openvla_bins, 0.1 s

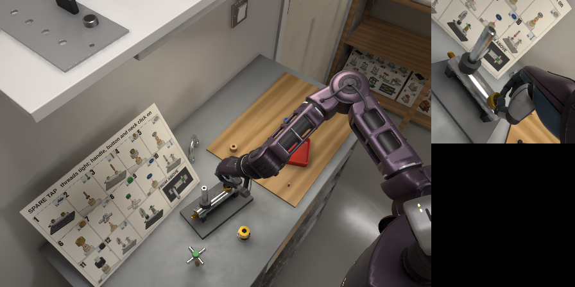R 34 115 1014, 1 61 80, -82 -45 35, 0, tips 14 29 90, 16 45 92, 5 37 61, -8 33 54, -18 33 49. Base. Camera 965, -1 -61 -79

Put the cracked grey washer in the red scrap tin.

128 128 127 128 128 128 0 128 128 128 128 128 128 128 128 127 128 128 128 128 128 128 128 128 128
